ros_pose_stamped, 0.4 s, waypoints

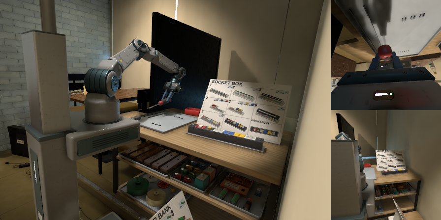R 560 74 111, -60 0 -80, -4 -100 3, 33. Base. Camera -367 -729 323, 74 64 -22, 66 -75 5
pose: {position: {x: 0.5600, y: 0.0744, z: 0.1113}, orientation: {x: 0.948, y: -0.024, z: -0.316, w: 0.010}}
gripper: {position: 0.0328}
base: {forward: 0.0000, left: 0.0000, turn_left: 0.000}

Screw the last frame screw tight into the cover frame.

pose: {position: {x: 0.5295, y: -0.0280, z: 0.1651}, orientation: {x: 0.971, y: -0.186, z: -0.153, w: 0.014}}
gripper: {position: 0.0000}
